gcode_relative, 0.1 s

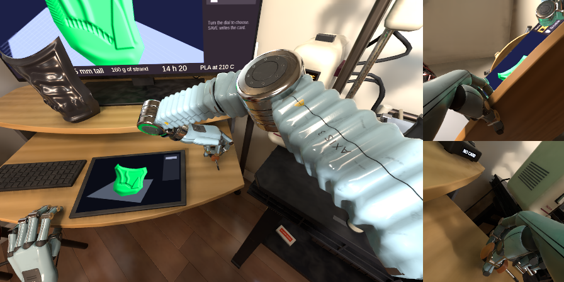R 595 -47 48, 0 0 -100, 21 -98 0, 31, tips 16 66 127, 25 114 127, 7 113 127, -10 65 57, -22 62 51. L 432 410 -14, 96 14 -24, -24 -3 -97, 26, tips 16 -68 127, 25 -110 127, 6 -111 127, -11 -110 123, -28 -107 106. Head -5 42. Camera 180 -6 475, 74 -6 -67, -9 -100 0

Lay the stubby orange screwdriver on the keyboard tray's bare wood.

T1 G91 G1 X0.0 Y0.4 Z-2.4 A0.0 B0.0 C0.0 S16.2
T2 G91 G1 X0.0 Y0.0 Z0.0 A0.0 B0.0 C0.0 S10.9
